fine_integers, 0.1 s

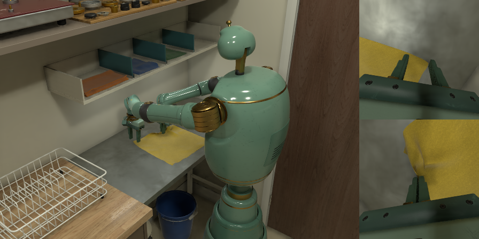R 556 -83 880, 14 -3 -99, -99 -1 -14, 2. L 597 102 907, 0 3 -100, 100 1 0, 46. Base. Camera -619 1250 1919, 54 -69 -48, -79 -62 -1
55592,-8330,87969,-21718,21525,-1917,216,59673,10210,90718,-21992,-22108,-338,4594,0,0,0

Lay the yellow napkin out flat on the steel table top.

55084,-8136,87982,-21713,21534,-1920,353,59676,10214,90716,-21995,-22112,-344,4594,-3,1,0
